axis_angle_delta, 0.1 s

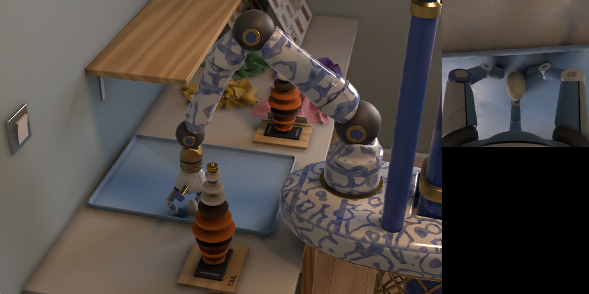R 467 69 3, 0 0 -100, 87 -50 0, 41, tips 0 -28 132, 25 14 132, -24 15 132. Base. Camera -99 1492 1184, 27 -80 -54, -95 -32 -1

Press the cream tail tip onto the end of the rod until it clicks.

position: 0.0 0.0 0.0; gripper: 4.1; thumb: 0.0 0.0 0.0; index: 0.0 0.0 0.0; middle: 0.0 0.0 0.0
base: 0.0 0.0 0.0
